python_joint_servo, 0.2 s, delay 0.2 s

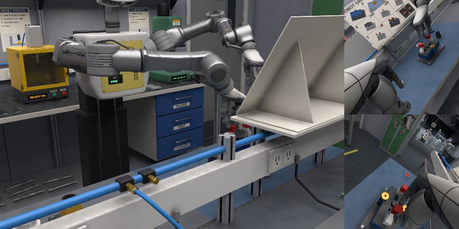R joints 89 28 -77 78 110 -53 -28, 675 109 135, -1 1 -100, 2 100 1, 12, tips 15 30 134, 16 68 136, 7 48 69, -11 46 61. L joints 116 113 -120 136 81 -43 28, 501 418 213, 0 0 -100, -94 34 0, 19, tips 15 -26 134, 17 -75 135, 7 -47 80, -11 -43 71. Torso joints 707. Camera 1452 -762 501, -76 59 -27, 62 79 -2
right.servo_j([1.551, 0.483, -1.337, 1.359, 1.914, -0.918, -0.482])
right.gripper.move(0.012)
right.move_thumb(0.015, 0.030, 0.134)
right.move_index(0.016, 0.068, 0.136)
right.move_middle(0.007, 0.048, 0.069)
right.move_ring(-0.011, 0.046, 0.061)
left.servo_j([2.016, 1.971, -2.103, 2.369, 1.412, -0.744, 0.488])
left.gripper.move(0.019)
left.move_thumb(0.015, -0.026, 0.134)
left.move_index(0.017, -0.075, 0.135)
left.move_middle(0.007, -0.047, 0.080)
left.move_ring(-0.011, -0.043, 0.071)
torso.move(0.707)

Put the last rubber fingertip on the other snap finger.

right.servo_j([1.605, 0.677, -1.346, 1.609, 1.952, -0.905, -0.390])
right.gripper.move(0.029)
right.move_thumb(0.014, 0.019, 0.134)
right.move_index(0.016, 0.082, 0.136)
right.move_middle(0.007, 0.047, 0.079)
right.move_ring(-0.011, 0.044, 0.070)
left.servo_j([2.023, 1.973, -2.096, 2.369, 1.423, -0.754, 0.484])
left.gripper.move(0.018)
left.move_index(0.016, -0.075, 0.135)
left.move_middle(0.006, -0.047, 0.080)
left.move_ring(-0.011, -0.043, 0.070)
torso.move(0.704)
